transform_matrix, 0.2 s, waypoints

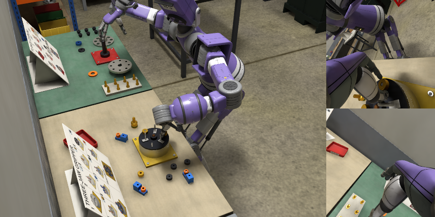R 422 -156 331, 0 0 -100, 100 0 0, 96, tips 15 -12 123, 21 106 124, 4 106 125, -13 107 122. L 394 360 92, 18 -19 -97, 73 68 0, 19, tips 15 -23 124, 16 -71 125, 6 -43 74, -10 -41 66. Base. Camera 887 1447 1211, -32 -70 -64, -90 43 -2
right matrix: 0.000 1.000 -0.001 0.422 1.000 0.000 -0.002 -0.156 -0.002 -0.001 -1.000 0.331; gripper: 0.096; thumb: 0.015 -0.012 0.123; index: 0.021 0.106 0.124; middle: 0.004 0.106 0.125; ring: -0.013 0.107 0.122
left matrix: -0.659 0.731 0.175 0.394 0.706 0.682 -0.193 0.360 -0.261 -0.004 -0.965 0.092; gripper: 0.019; thumb: 0.015 -0.023 0.124; index: 0.016 -0.071 0.125; middle: 0.006 -0.043 0.074; ring: -0.010 -0.041 0.066
base: 0.000 0.000 0.000

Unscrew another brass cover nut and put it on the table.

right matrix: 0.000 1.000 -0.002 0.422 1.000 0.000 -0.001 -0.156 -0.001 -0.002 -1.000 0.331
left matrix: -0.620 0.769 0.157 0.393 0.745 0.640 -0.190 0.360 -0.246 0.000 -0.969 0.090; thumb: 0.014 -0.024 0.124; index: 0.015 -0.070 0.125
